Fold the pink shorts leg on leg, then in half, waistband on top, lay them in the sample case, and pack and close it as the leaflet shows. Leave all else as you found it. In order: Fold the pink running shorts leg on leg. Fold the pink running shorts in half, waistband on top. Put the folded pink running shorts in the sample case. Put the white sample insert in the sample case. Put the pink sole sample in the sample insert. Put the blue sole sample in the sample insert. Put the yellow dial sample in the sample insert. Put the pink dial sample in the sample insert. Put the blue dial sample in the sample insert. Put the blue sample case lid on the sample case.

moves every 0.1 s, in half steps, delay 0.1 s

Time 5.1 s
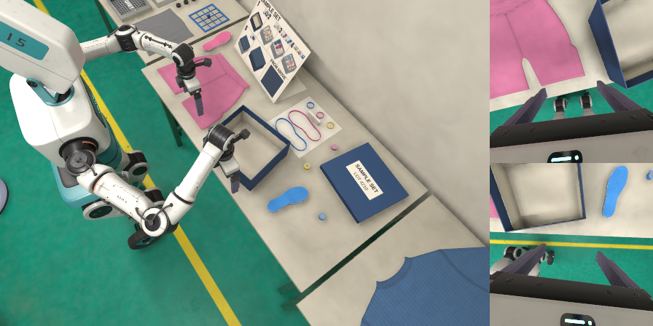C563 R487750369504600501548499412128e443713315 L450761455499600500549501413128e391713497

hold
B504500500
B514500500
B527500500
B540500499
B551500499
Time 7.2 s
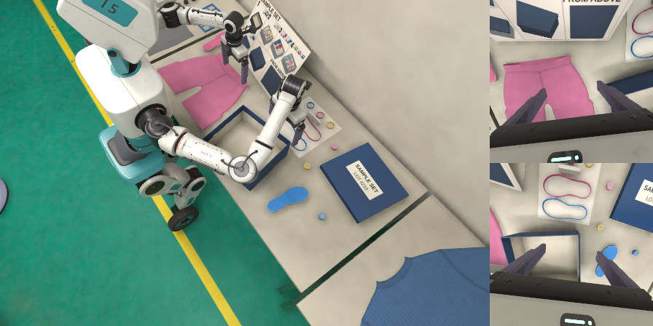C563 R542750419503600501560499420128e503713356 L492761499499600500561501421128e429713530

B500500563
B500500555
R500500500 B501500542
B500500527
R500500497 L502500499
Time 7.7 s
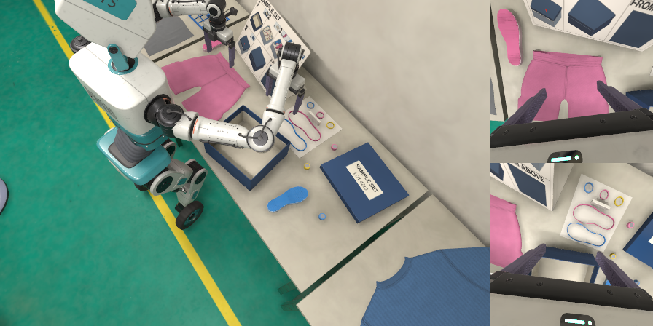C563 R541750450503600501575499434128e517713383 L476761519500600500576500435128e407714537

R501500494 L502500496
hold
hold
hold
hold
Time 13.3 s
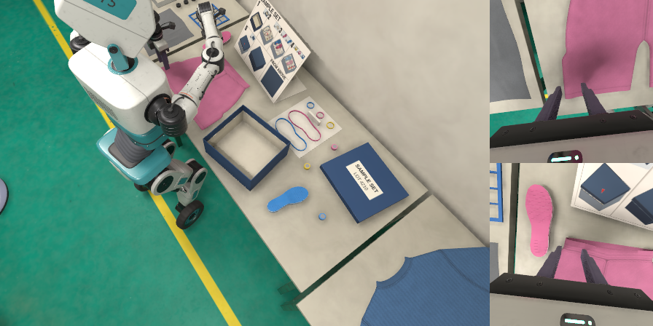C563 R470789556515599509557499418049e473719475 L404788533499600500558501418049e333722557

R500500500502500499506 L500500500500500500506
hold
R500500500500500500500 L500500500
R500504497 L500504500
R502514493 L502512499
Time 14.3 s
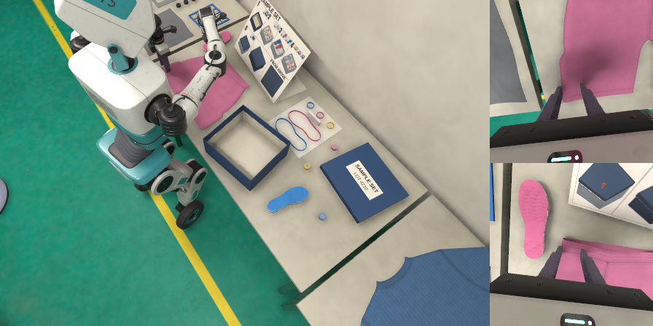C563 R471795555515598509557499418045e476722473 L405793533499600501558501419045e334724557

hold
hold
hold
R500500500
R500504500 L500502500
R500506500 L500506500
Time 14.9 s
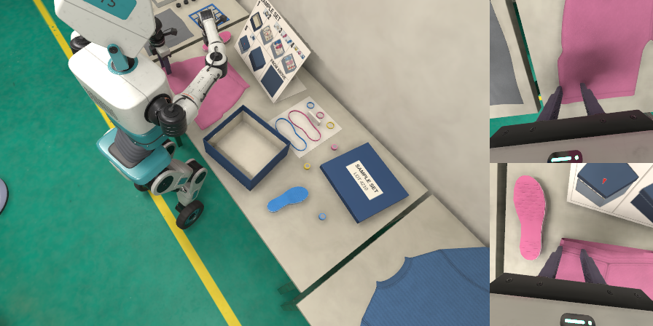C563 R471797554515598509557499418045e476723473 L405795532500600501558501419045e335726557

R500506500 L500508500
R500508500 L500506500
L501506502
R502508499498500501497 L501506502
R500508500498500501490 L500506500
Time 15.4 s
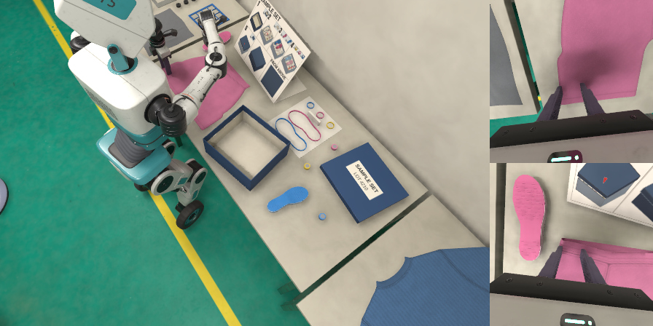C563 R471798554515598509557499418045e476723473 L405797532500600501558501419045e335726557

R500508500500500500490
R500508500500498500497
R503508500500500500509
R503506500
hold
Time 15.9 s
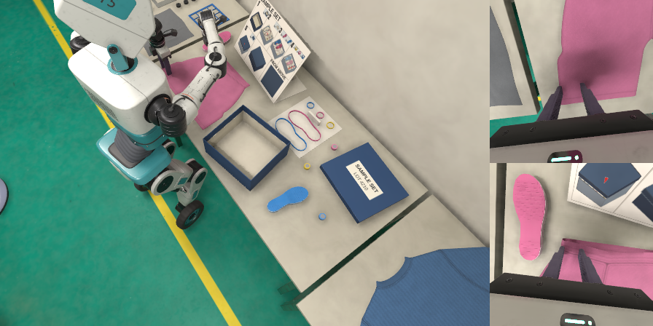C563 R471798554515598509558499419036e476724473 L405797532500600501558501419045e334726557

hold
hold
R502508499
hold
hold
R503508500500500500495 L501506502500500500495
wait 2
L498506501
hold
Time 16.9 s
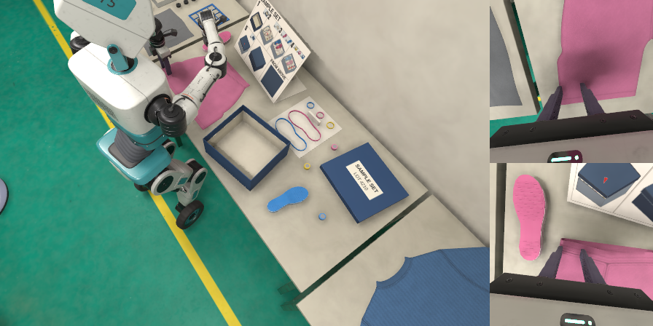C563 R471798554515598509558499418045e476724473 L406797532500600501558500419045e334726557

R502506499 L498506501500500500497
hold
R501508502
R501508502498500501495 L498506501500500503497
hold
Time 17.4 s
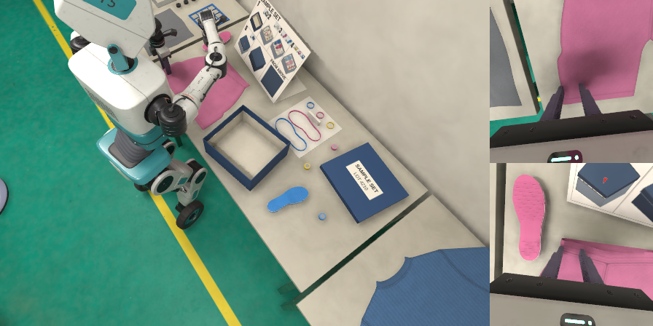C563 R471798554515598509558499418040e476724473 L406797532501600500558500419038e334726557

hold
hold
R502508499500500500494 L498508501500500500494
hold
L497506503
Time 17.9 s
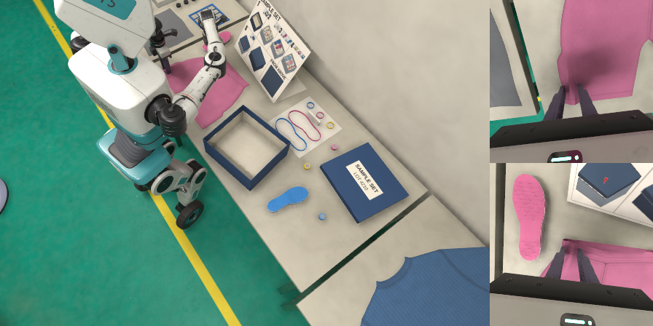C563 R471798554515599509558499418030e475724473 L406797532500600500558500418030e334726557

R502508499500500500500
R502508499500500500495 L498506501501498502495
hold
R501508502
hold
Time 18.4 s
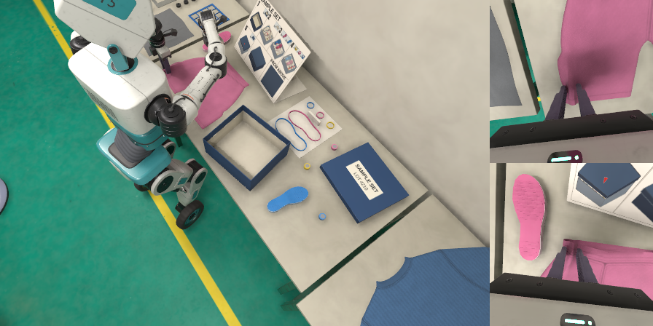C563 R471798554515598509558499418025e476724473 L406797532501600501558500419025e334726557

R500508500500500500495 L498508501500500503495
hold
R503508500500500500497 L497506503500500500497
L497506503500500500500
R503506500500500500497 L496508501500500503497
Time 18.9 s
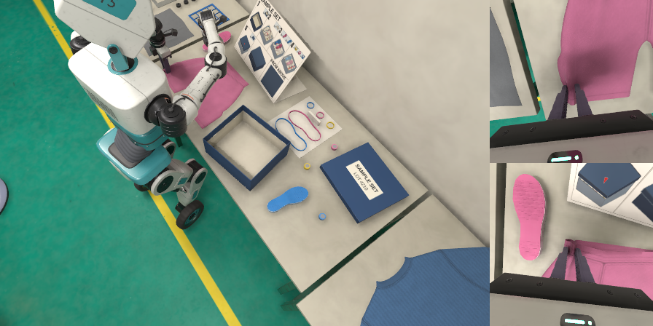C563 R471798554515598509558499418018e476724473 L406797532501600500558500419018e334726557

L497506500500500503500
R503508500500500500497
hold
R503508500500500500496 L497508500501500502494
hold
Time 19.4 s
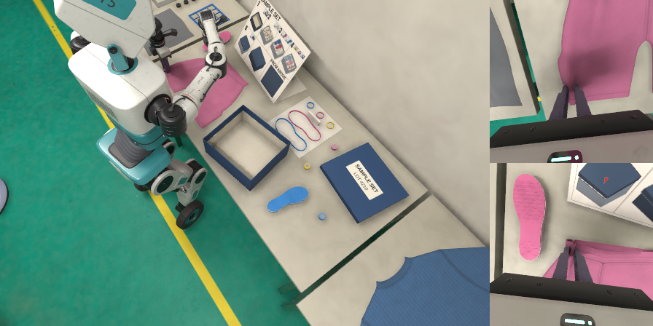C563 R471798554515598509558499419014e476724473 L406797532501600500558500419016e334726557

hold
hold
R503508500500502500497 L496506501498500501495
hold
L497508503
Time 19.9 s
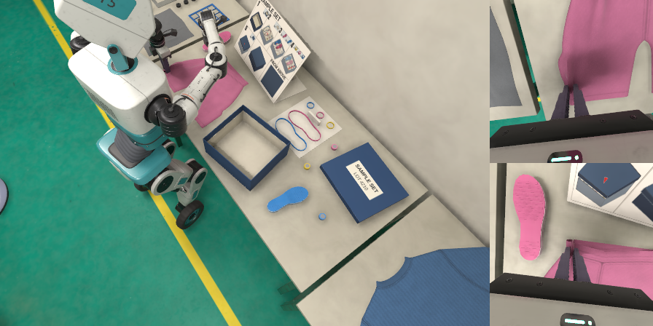C563 R471798554514599509558499418008e476724473 L406797532501600501558500419011e334726557

hold
R503506500 L496508501500500503495
R503508500
L496506501
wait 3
L496508501
R502506499
hold
R503508500
hold
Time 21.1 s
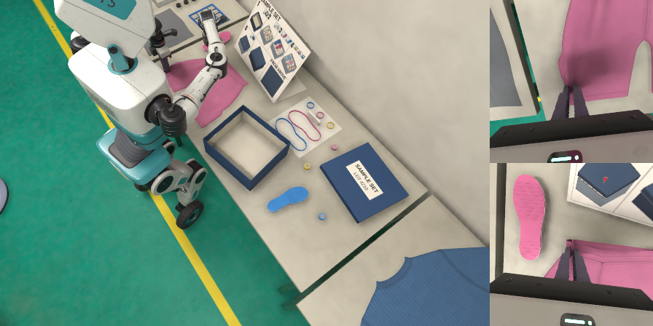C563 R471798554514599509557499418008e476724473 L406797532501600501558500418010e334726557

hold
hold
hold
L496506501
hold
hold
L496508501
hold
hold
hold
hold
hold
hold
hold
hold
hold
hold
L496506501
hold
hold
L497508500
hold
R503506500
hold
R503508500
hold
L496506501
hold
hold
L496508501
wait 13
R503504500499500498500 L496500501
R503502503497500500500 L494494502499500506500
R504498502 L496488501
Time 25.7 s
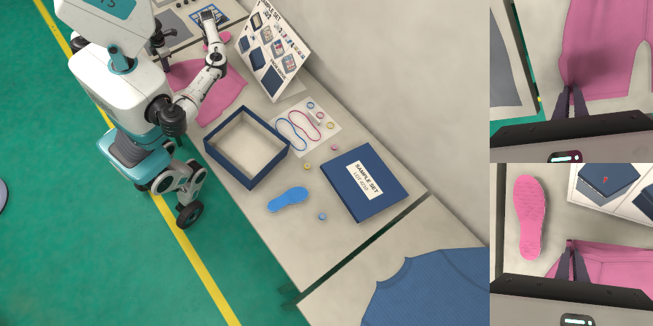C563 R471798554515599509558499418008e476723473 L406796532500600501558500419010e334726557

R504492502 L500480497
R504488499 L502472493
R503484497500500500500 L504468492
R505482493 L505464491
R507480492498500501500 L508460488
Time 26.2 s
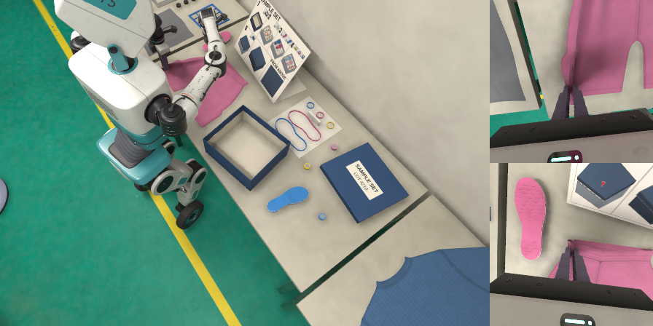C563 R472795554514599508558498418007e476722473 L406790531499600501558501418010e336724557

R508478491 L510456484
R508478491 L512454480
R510478490498500501500 L514456476
R508480488 L518460475
R511482488 L518462475
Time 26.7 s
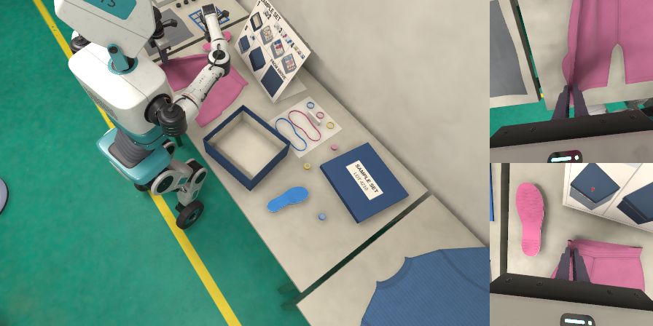C563 R473789552513599507558498418007e480719471 L409778526499600501558501419010e342720559

R513480487498500501500 L517462471
R512482486 L519464469
R510484484498500501500 L521468468
R509486485 L523470468
R512484486 L525470467e542474497
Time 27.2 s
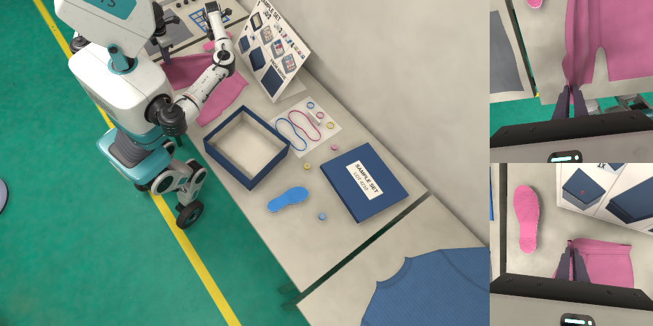C563 R476784548512599506558498418007e485717469 L414768519498600501558502419010e353715559

R513484484498500501500 L526470466
R513484482 L525470462
R513486482500500503500 L525474462e544466490
R515492483 L525478464e538460490
R512494486 L525484467e535470490
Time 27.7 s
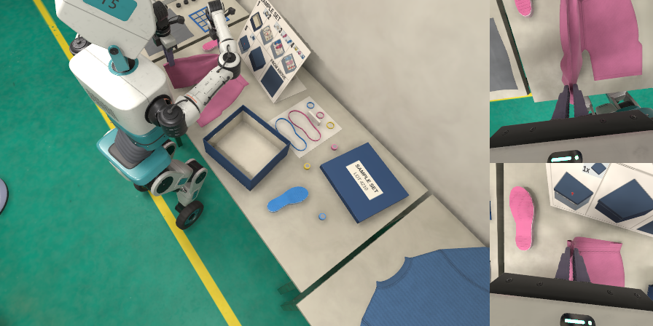C563 R479780544511599505558498418007e490715465 L420761510498600501558502418010e366707557

R510496487 L521490472e532484489
R510496487498500501500 L517492476
R507496489 L516494479
R504498492 L513496482
R503500495 L508498488
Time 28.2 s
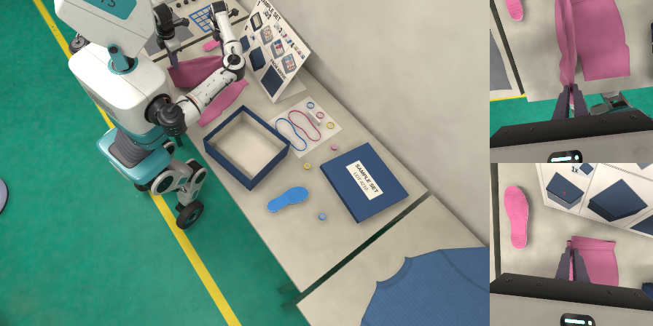C563 R482778540510599505558498418007e494714462 L426758502498600501558502419010e375702554

L503500495
L502500499
hold
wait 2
R502498496 L503496495499498498500
R502494490 L507494489500498497500
